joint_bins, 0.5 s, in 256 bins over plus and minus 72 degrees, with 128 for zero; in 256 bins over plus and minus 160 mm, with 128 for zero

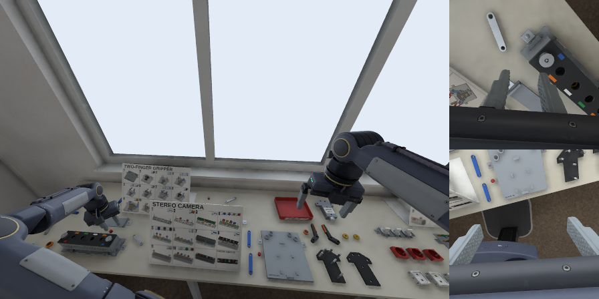R joints -13 8 5 91 -20 88 20, 400 -196 429, 0 0 -100, 0 -100 0, 110. L joints 86 37 46 83 -46 61 -162, 310 619 155, 0 0 -100, -73 68 0, 36. Torso joints 596. Base. Camera 58 22 829, 81 20 -55, 24 -97 0

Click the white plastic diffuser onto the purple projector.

128 128 128 128 128 128 128 255 102 124 131 126 127 141 153 84 128 128 128 128
